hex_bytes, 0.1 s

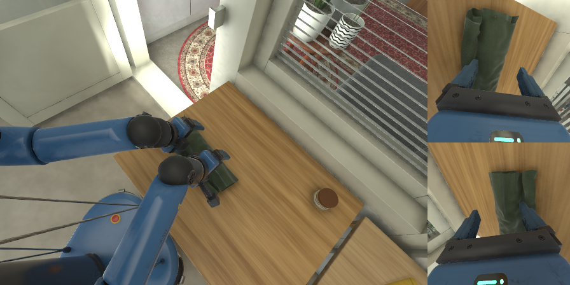R 62 624 221, 44 82 37, -62 57 -53, 86. L -18 624 318, 44 82 38, 62 -58 53, 86. Base. Camera 679, 9 90 43, 100 -9 0

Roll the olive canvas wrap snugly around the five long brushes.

8008008008008008001518067F1809800800800162800800800
